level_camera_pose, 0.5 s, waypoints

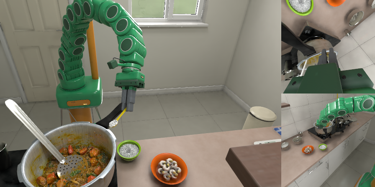R -36 365 512, -6 77 -64, 86 -28 -42, 10. Camera 652, 1 51 86, 100 -2 0
R491591378494577436586472458010

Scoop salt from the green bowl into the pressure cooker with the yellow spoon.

R480592363496578438584469455000
